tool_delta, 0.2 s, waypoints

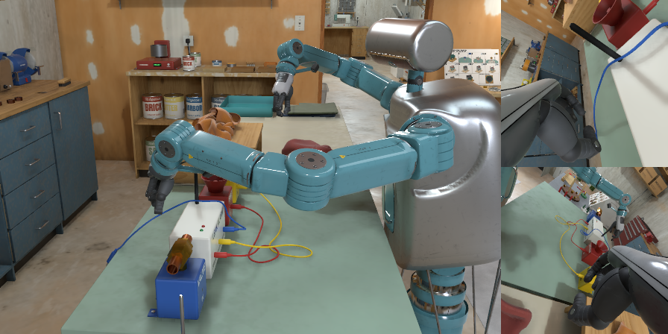R 102 348 1553, 0 100 0, -41 0 -91, 12, tips 17 27 106, 18 66 108, 6 43 74. L -226 459 1064, -28 96 -9, 32 0 -95, 12, tips 18 -27 106, 17 -66 108, 6 -44 74. Camera 570, 0 32 95, 100 0 0

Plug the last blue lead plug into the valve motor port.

R500500500500500500501t500500500i500500500m500500499 L475471536496492491501t500500500i499500500m500500501
